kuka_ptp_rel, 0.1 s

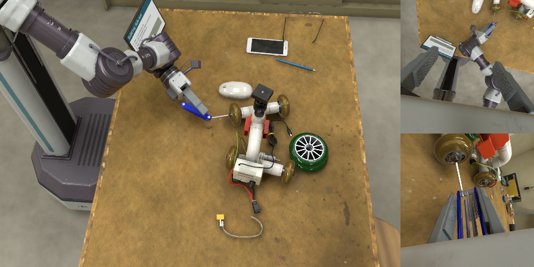R joints 48 15 -92 72 -67 -103 -71, 562 -218 849, 72 -60 -36, 11 -40 91, 36. L joints 146 -15 -140 76 -30 66 -166, 510 -70 1290, 0 0 -100, 0 -100 0, 104. Torso joints 835. Camera 629 -891 1896, -6 50 -86, 100 8 -2

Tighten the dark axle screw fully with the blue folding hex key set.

R: PTP_REL {A1 0.19, A2 -0.23, A3 -0.43, A4 -0.39, A5 0.15, A6 0.34, A7 0.15}
R: GRIP(0.1)
